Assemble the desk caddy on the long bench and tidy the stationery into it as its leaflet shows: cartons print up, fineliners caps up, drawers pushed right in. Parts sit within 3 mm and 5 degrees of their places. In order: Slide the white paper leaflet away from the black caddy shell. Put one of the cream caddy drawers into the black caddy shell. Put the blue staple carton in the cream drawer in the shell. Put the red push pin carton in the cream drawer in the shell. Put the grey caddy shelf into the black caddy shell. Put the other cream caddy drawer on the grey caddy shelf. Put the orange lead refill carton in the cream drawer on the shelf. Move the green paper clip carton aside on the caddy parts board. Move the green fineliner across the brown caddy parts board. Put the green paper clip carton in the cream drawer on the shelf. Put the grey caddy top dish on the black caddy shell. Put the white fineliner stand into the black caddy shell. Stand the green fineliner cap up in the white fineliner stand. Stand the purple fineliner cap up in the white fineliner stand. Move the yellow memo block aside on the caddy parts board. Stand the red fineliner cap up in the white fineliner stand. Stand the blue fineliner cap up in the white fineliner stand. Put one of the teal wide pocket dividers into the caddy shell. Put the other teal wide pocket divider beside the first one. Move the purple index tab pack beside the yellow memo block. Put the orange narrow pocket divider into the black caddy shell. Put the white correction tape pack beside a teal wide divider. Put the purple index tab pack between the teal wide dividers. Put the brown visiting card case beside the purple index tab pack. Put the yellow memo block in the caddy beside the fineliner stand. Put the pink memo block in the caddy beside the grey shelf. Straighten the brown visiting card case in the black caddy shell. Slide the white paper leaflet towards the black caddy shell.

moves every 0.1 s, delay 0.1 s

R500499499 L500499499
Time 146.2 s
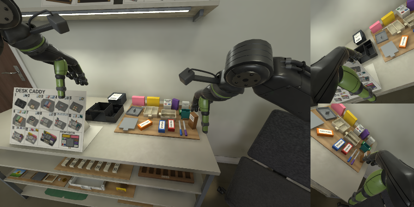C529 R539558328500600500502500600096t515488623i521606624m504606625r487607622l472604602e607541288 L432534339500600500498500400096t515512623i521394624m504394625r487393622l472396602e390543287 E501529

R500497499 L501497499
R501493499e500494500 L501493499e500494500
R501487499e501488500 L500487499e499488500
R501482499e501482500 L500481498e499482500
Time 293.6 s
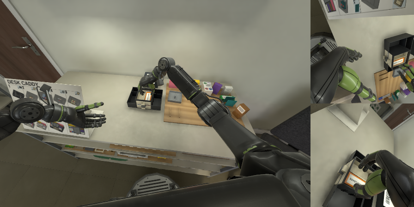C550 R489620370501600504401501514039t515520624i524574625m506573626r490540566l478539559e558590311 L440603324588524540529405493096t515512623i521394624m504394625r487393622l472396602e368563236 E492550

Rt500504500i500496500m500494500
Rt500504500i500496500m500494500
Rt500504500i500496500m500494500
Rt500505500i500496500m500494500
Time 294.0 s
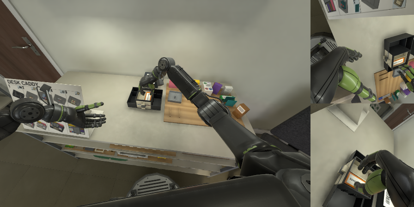C550 R489620370501600504401501514028t515525625i524569625m506566626r490540566l478539559e558590311 L440603324588524540529405493096t515512623i521394624m504394625r487393622l472396602e368563236 E492550

Rt500505500i500496500m500494500
Rt500505500i500496501m500494500
Rt500505500i500496501m500494500
Rt500505500i500495500m500494500
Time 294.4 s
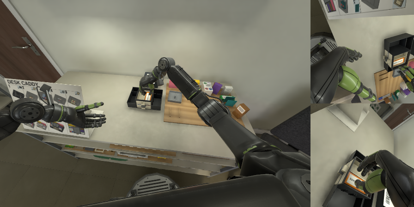C550 R489620370501600504401501514016t515530625i524564626m506558626r490540566l478539559e558590311 L440603324588524540529405493096t515512623i521394624m504394625r487393622l472396602e368563236 E492550

Rt500505500i500493500m500494500
Rt500505500i500493500m500495500
Rt500505500i500493500
Rt500505500i500493499m500498499
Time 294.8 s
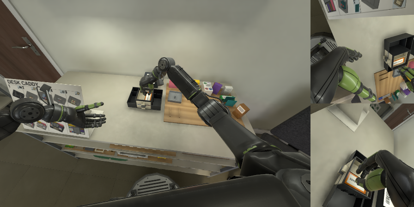C550 R489620370501600504401501514003t516536625i524556626m506552626r490540566l478539559e558590311 L440603324588524540529405493096t515512623i521394624m504394625r487393622l472396602e368563236 E492550

Rt499505500
Rt500501499i499498499
Rt500506498i499497499m500497499r500500499l500500499
Rt501512495i498494498m499494497r500500497l501501498
Rt502517494i498491497m499492496l501501497
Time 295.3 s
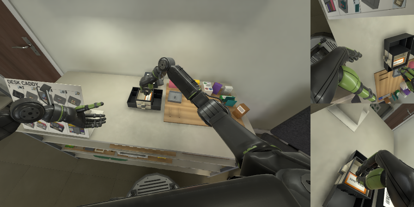C550 R489620370501600504401501514000t515541624i524551625m506550625r490540565l478539559e558590311 L440603324588524540529405493096t515512623i521394624m504394625r487393622l472396602e368563236 E492550

R501499501t502516494r500500497
R503500509499500500500r500500497l501500498
R505502517497500501500r500500497l500500498
R505508515r500500497l500500498
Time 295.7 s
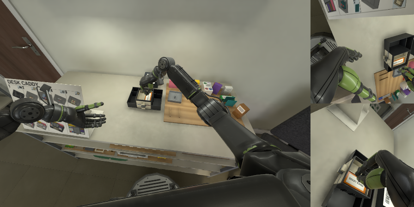C550 R489620372501600503401501514000t515543623i524549625m506549624r490540562l479540556e556588312 L440603324588524540529405493096t515512623i521394624m504394625r487393622l472396602e368563236 E492550

R504515509499501500500r500500497l500500498
R503519503r500501497l500501498
R503519500l500501498
R502512498l500501498
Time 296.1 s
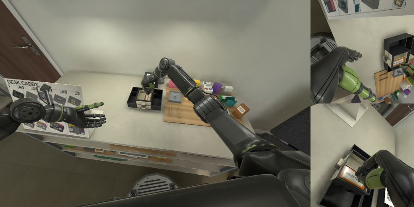C550 R491626377501600500401501514000t515543624i524549625m506549624r490540558l479540553e553587313 L440603324588524540529405493096t515512623i521394624m504394625r487393622l472396602e368563236 E492550

Rr500501499
R501499499l500501499
Rr499501499l500501499
Rr499501499
R500501499500500501500r500501499
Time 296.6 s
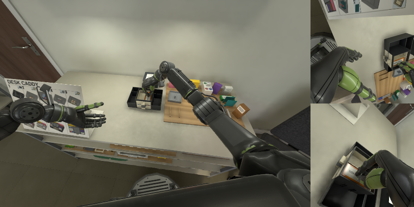C550 R491630377501600500401501515000t515543624i524549625m506549624r490542556l478542551e553588312 L440603324588524540529405493096t515512623i521394624m504394625r487393622l472396602e368563236 E492550

R499503498r500501499
R500504498
R501503499
R501502499
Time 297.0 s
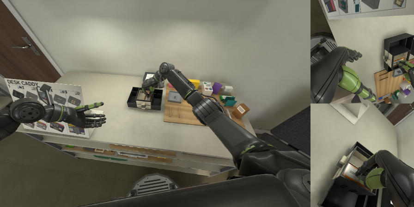C550 R490631377500600500401500515000t515543624i524549625m506549624r490543556l478542551e552588312 L440603324588524540529405493096t515512623i521394624m504394625r487393622l472396602e368563236 E492550

hold
R502500500
hold
R502500501
hold
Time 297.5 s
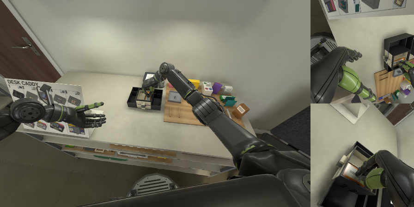C550 R490631377500600500401500515000t515543624i524549625m506549624r490543556l478542551e552588312 L440603324588524540529405493096t515512623i521394624m504394625r487393622l472396602e368563236 E492550

R501500500
R501499500
R502495499
R502489499
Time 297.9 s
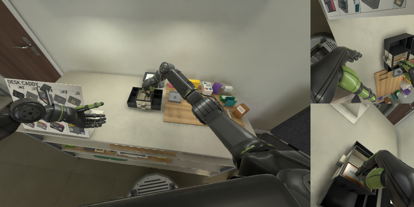C550 R491631378500600500401500515000t515543624i524549625m506549624r490543556l478542551e552588312 L440603324588524540529405493096t515512623i521394624m504394625r487393622l472396602e368563236 E492550

R501481500
R501477500
R501478500
R501482499
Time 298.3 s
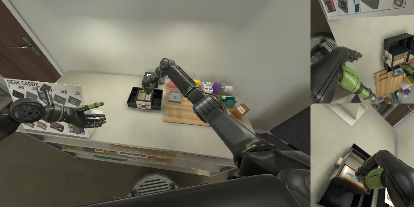C550 R491625378500600500401500514000t515543624i524549625m506549624r490543556l478542551e552586313 L440603324588524540529405493096t515512623i521394624m504394625r487393622l472396602e368563236 E492550

R501489499
hold
hold
hold
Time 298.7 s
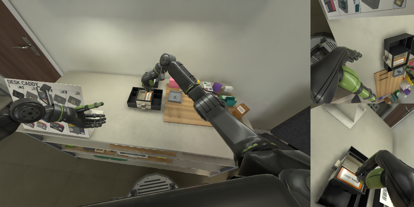C550 R491620378500600500401500515000t515543624i524549625m506549624r490543556l478542551e553584314 L440603324588524540529405493096t515512623i521394624m504394625r487393622l472396602e368563236 E492550

B499499503
B497496511
B494492522
B490487533
B487483543
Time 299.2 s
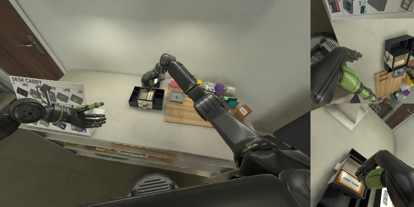C550 R491620378500600500401500515000t515543624i524549625m506549624r490543556l478542551e554584313 L440603324588524540529405493096t515512623i521394624m504394625r487393622l472396602e369563235 E492550

B485480553
B483477561
B482474568
B481472572
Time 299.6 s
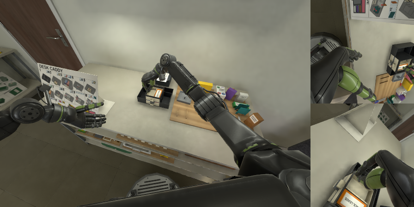C550 R491620378500600500401500515000t515543624i524549625m506549624r490543556l478542551e553584314 L440603324588524540529405493096t515512623i521394624m504394625r487393622l472396602e368563236 E492550

B480471575
B479470576
B479470576
B480472574
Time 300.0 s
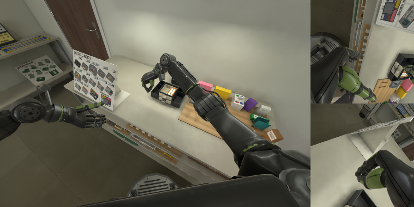C550 R491620378500600500401500515000t515543624i524549625m506549624r490543556l478542551e553584314 L440603324588524540529405493096t515512623i521394624m504394625r487393622l472396602e368563236 E492550

B481474569
B483476563
B485478556
R501499500 B487482547
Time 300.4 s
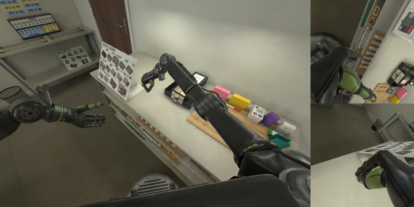C550 R491620378500600500401500515000t515543624i524549625m506549624r490543556l478542551e552584315 L440603324588524540529405493096t515512623i521394624m504394625r487393622l472396602e368563237 E492550

B489486537
B492490527
B496494515
hold
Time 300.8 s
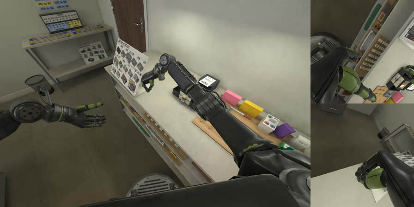C550 R490620378500600500401500515000t515543624i524549625m506549624r490543556l478542551e552584315 L440603324588524540529405493096t515512623i521394624m504394625r487393622l472396602e367563237 E492550

hold
hold
hold
hold
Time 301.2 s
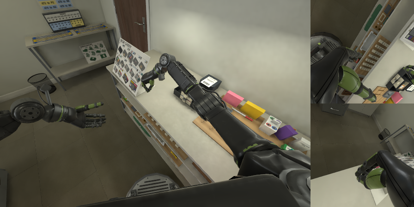C550 R490620378500600500401500515000t515543624i524549625m506549624r490543556l478542551e552584314 L440603324588524540529405493096t515512623i521394624m504394625r487393622l472396602e368563236 E492550

hold
hold
hold
hold
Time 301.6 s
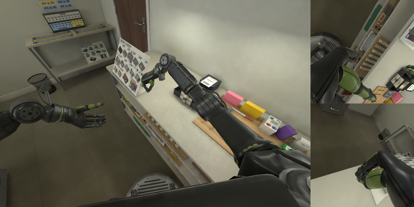C550 R491620378500600500401500515000t515543624i524549625m506549624r490543556l478542551e553584314 L440603324588524540529405493096t515512623i521394624m504394625r487393622l472396602e368563236 E492550

hold
E495499
E475498
E444497
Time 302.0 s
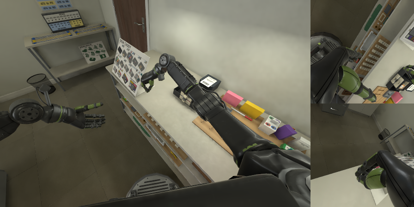C550 R489620378500600500401500513000t515543624i524549625m506549624r490543556l478542551e552584315 L439603323588524541529405493096t515512623i521394624m504394625r487393622l472396602e368563234 E491550

E410495
E384493
E372492
E376492
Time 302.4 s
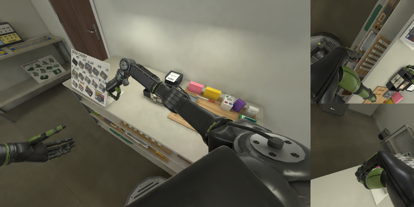C549 R433621362500600500403500474000t515543624i524549625m506549624r490543556l478542551e515584328 L408603292565524572530405505096t515512623i521394624m504394625r487393622l472396602e376564183 E469549

E395494
E427496
hold
hold
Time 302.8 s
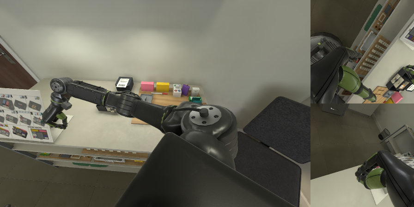C547 R384621321500600500423500436000t515543624i524549625m506549624r490543556l478542551e473585324 L390604247529524593525405517096t515512623i521394624m504394625r487393622l472396602e408564135 E444547

hold
hold
hold
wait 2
R518495509497502500500t501508497i499498499m500499499r500500501l500500501
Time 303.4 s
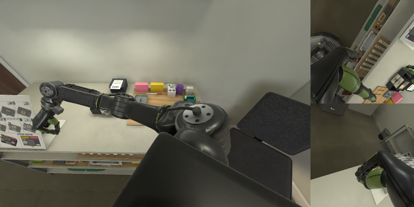C547 R381621317500600500425500434000t515543624i524549625m506549624r490543556l478542551e470585323 L390604243526524594524405518096t515512623i521394624m504394625r487393622l472396602e411564132 E442547

R536491518494504500500t499483504i502519504m501522505r500498503
R549491525493506500500t500457503i501547502m501546504r500498506l501498504
R555491528492507499500t500448500i501547500m501549501r500498509l501497507
R558492528492507499500t500460496i498531497m500532497
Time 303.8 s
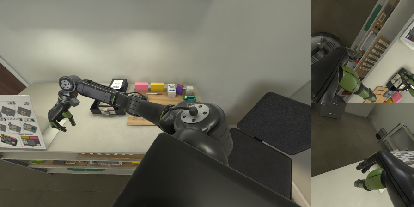C547 R399618326499600490420494440067t515508627i526589629m507589629r490540562l479540555e487594334 L390604243526524594524405518096t515512623i521394624m504394625r487393622l472396602e411564131 E442547

R559493528492508499500i498516496m499517496
R561496528493508499500l500500502
R562498528494508499500i499506498
R562500527494508499500
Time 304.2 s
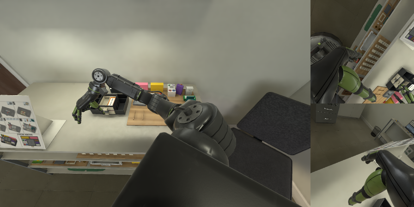C547 R422616336498598482414489450096t515488623i524605625m506605626r490540566l478539559e505598340 L389604243526524594524405518096t515512623i521394624m504394625r487393622l472396602e411564131 E442547

R561500527495508499500
R562500527497508499500
R563499528498509499500
R561500527498509499500
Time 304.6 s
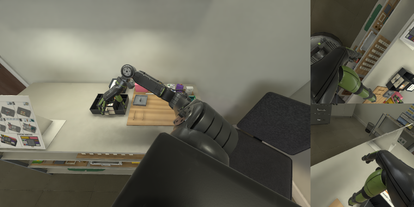C547 R448616348496597477408487462096t515488623i524605624m506606625r490540566l478539559e532599343 L389604243526524594524405518096t515512623i521394624m504394625r487393622l472396602e410564131 E442547

R558501526499508499500
R558500527500508499500
R558499527501508499500
R559499527502507499500
